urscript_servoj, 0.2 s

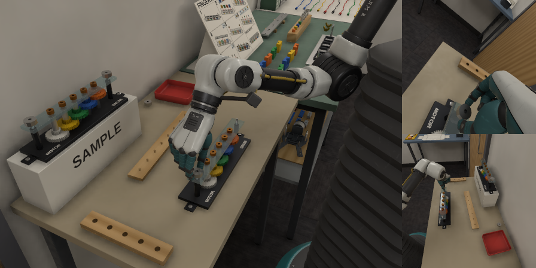R joints 14 5 95 22 -77 -29, 507 -207 89, 0 -1 -100, 87 50 -1, 13, tips 13 27 125, 15 65 125, 7 44 70, -10 41 62, -21 41 56. Torso joints 450. Base. Camera 765 300 608, -38 -71 -59, -88 47 0
servoj([0.2528, 0.0830, 1.6584, 0.3875, -1.3443, -0.5017])
rq_move(220)
set_thumb([0.013, 0.027, 0.125])
set_index([0.015, 0.065, 0.125])
set_middle([0.007, 0.044, 0.070])
set_ring([-0.010, 0.041, 0.062])
set_little([-0.021, 0.041, 0.056])
set_torso([0.450])
set_base([0.000, 0.000, 0.0000])

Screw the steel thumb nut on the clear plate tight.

servoj([0.2528, 0.0818, 1.6593, 0.3863, -1.3447, -0.5006])
rq_move(211)
set_thumb([0.009, 0.025, 0.125])
set_index([0.020, 0.068, 0.125])
set_little([-0.021, 0.041, 0.055])
set_base([0.000, 0.000, 0.0003])
